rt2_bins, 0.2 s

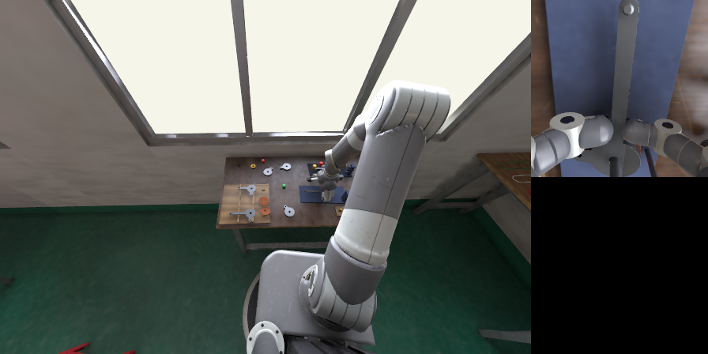R 541 -92 782, 6 -6 -100, 99 10 5, 7, tips 0 -18 159, 30 106 171, 0 12 160, -30 94 177. Base. Camera 13 164 1596, 59 6 -81, 10 -100 0

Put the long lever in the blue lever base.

0 128 128 128 128 128 128 255 128 126 129 128 128 128 128 130 130 128 128 128 128 128 128
